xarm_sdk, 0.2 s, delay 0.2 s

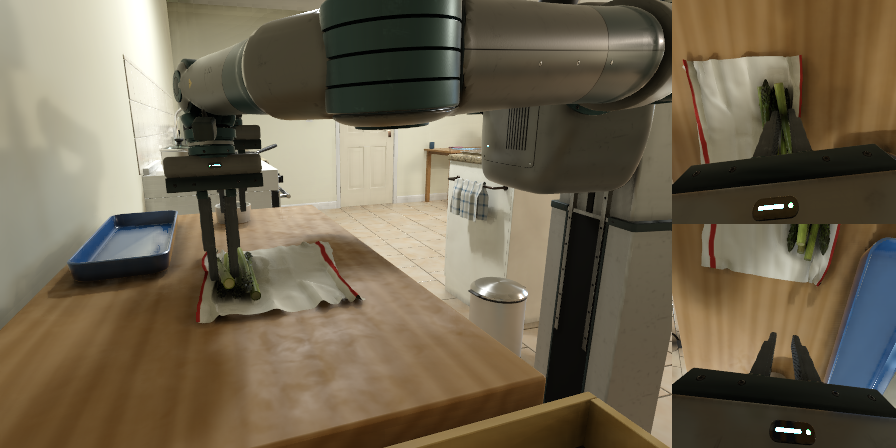R 670 -105 71, 0 -1 -100, 98 19 0, 28. L 648 176 30, -3 11 -99, 96 27 0, 17. Base. Camera 539 742 235, -10 -96 -24, -99 11 -2
right.set_servo_cartesian([670.4, -104.6, 70.7, -179.9, 0.4, 101.1])
right.set_gripper_position(187)
left.set_servo_cartesian([647.8, 175.5, 30.1, 180.0, -6.8, 105.4])
left.set_gripper_position(115)
base.move(0.0, 0.0, 0.0)

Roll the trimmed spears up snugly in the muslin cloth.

right.set_servo_cartesian([670.5, -104.9, 70.6, -179.9, 0.4, 101.1])
left.set_servo_cartesian([647.8, 175.4, 30.1, 180.0, -6.8, 105.4])
left.set_gripper_position(75)
